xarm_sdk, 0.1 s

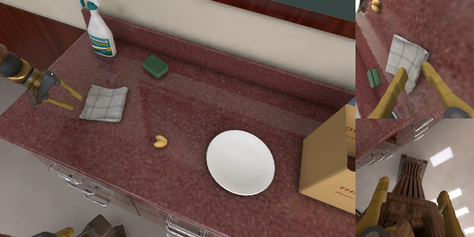R 299 19 1143, 0 -1 -100, 0 -100 1, 100. L 324 530 942, 58 -25 -77, -81 -22 -54, 32. Camera 443 -20 1574, 25 47 -85, 92 -39 6
right.set_servo_cartesian([298.8, 18.6, 1143.2, 179.6, 0.0, 0.0])
right.set_gripper_position(850)
left.set_servo_cartesian([323.9, 529.8, 941.5, -145.0, -19.4, -88.0])
left.set_gripper_position(273)

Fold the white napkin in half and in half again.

right.set_servo_cartesian([298.7, 18.6, 1143.2, 179.7, -0.1, 0.0])
left.set_servo_cartesian([323.5, 523.6, 941.0, -151.1, -23.6, -77.0])
